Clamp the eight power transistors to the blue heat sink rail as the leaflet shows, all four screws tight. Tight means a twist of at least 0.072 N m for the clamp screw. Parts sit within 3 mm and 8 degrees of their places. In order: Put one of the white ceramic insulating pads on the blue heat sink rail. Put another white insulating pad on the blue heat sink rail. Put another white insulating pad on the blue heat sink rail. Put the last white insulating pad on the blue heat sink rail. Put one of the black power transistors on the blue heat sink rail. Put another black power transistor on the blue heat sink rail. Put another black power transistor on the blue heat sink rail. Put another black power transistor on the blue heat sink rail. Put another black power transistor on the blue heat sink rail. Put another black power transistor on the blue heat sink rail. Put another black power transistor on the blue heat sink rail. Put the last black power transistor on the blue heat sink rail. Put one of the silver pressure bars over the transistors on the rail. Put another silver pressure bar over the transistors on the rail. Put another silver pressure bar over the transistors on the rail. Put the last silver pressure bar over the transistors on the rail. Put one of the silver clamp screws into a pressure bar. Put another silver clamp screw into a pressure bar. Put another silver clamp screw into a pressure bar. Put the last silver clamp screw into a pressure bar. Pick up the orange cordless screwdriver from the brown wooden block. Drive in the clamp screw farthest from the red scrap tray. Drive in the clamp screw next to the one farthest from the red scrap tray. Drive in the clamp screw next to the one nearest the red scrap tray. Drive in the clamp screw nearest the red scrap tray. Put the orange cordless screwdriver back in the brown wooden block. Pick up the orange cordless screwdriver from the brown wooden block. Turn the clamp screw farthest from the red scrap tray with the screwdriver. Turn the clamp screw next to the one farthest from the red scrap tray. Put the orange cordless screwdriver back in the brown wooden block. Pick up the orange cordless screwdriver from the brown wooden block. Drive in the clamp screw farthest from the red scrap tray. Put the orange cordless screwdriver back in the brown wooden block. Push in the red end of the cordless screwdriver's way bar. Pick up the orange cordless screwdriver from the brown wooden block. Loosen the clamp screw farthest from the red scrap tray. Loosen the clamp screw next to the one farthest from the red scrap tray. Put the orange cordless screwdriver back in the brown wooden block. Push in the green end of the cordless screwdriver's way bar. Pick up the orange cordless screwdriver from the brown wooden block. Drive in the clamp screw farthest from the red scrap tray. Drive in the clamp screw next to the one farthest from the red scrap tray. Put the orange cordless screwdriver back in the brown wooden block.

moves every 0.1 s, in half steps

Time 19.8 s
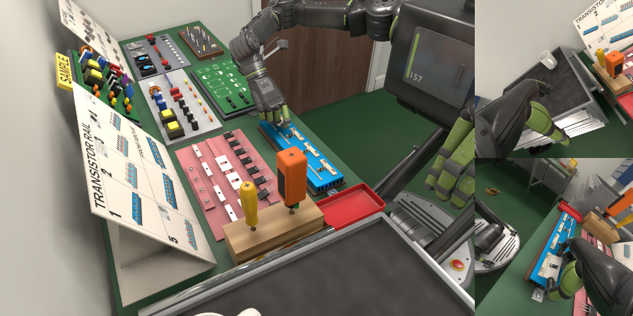C542 R511649448511599505541500409032t515515608i516579608m506545564r490542557l479541552e524606533 L560576325500600500587500549096t515512623i521394624m504394625r487393622l472396602e625585315

R499502502505500491500
R500502500503500497500
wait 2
R501502504
hold
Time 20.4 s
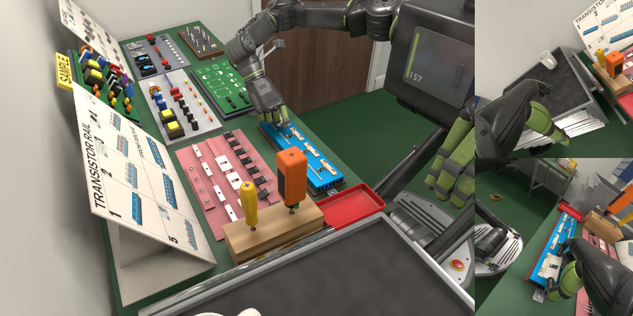C542 R511649448515599507541500409032t516515608i516579609m506545564r490542557l479541552e523607532 L559577325500600500587500549096t515512623i521394624m504394625r487393622l472396602e625585315

R499502504499500504500
R499502502498500506500
R499504502498500508500
R499506502495500509500
